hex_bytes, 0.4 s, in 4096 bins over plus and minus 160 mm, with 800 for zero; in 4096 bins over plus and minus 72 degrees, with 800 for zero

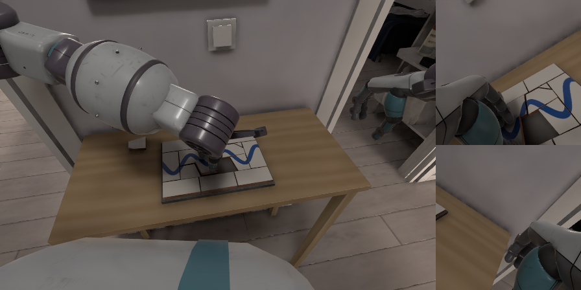R 385 378 446, 0 100 1, -17 -1 98, 56, tips 21 20 153, 30 96 155, 6 96 155. L -29 471 405, 0 100 0, 27 0 -96, 31, tips 21 -33 153, 30 -82 154, 6 -86 154. Camera 525, -1 71 70, 100 1 0

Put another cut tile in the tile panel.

80280280080080080086E8008008008008008008008008008027FA8507FF8017F2DD4800800800800800800800800800
